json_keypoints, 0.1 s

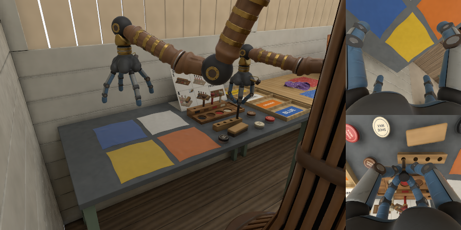R 498 -121 150, 1 0 -100, 72 70 1, 22, tips 0 -19 178, 21 0 178, 0 23 178, -20 0 178. L 558 526 298, 0 0 -100, 0 -100 0, 195, tips 0 110 179, 110 0 179, 0 -110 179, -110 0 179. Base. Camera -364 844 640, 78 -46 -42, -51 -86 -1
{"right": {"points": [497.5, -121.0, 269.5, 483.3, -135.5, 149.4, 513.2, -106.3, 149.6], "thumb": [0.0, -18.7, 178.3], "index": [21.2, 0.3, 178.4], "middle": [0.1, 22.7, 177.9], "ring": [-20.1, 0.2, 178.5]}, "left": {"points": [558.3, 526.6, 418.2, 558.0, 418.6, 298.5, 558.0, 634.0, 298.0], "thumb": [0.0, 109.8, 178.8], "index": [109.9, 0.0, 178.8], "middle": [0.0, -109.9, 178.8], "ring": [-109.8, 0.0, 178.8]}, "base": [0.0, 0.0, 0.000]}

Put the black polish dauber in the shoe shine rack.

{"right": {"points": [503.3, -116.8, 298.8, 493.9, -126.4, 178.8, 513.5, -107.2, 178.8], "thumb": [0.0, -10.4, 173.7], "index": [6.8, 0.3, 171.1], "middle": [0.1, 10.1, 171.4], "ring": [-5.7, 0.2, 171.1]}, "left": {"points": [558.0, 526.5, 418.4, 557.8, 418.6, 298.5, 557.9, 634.0, 298.2]}, "base": [0.1, 0.0, 0.000]}
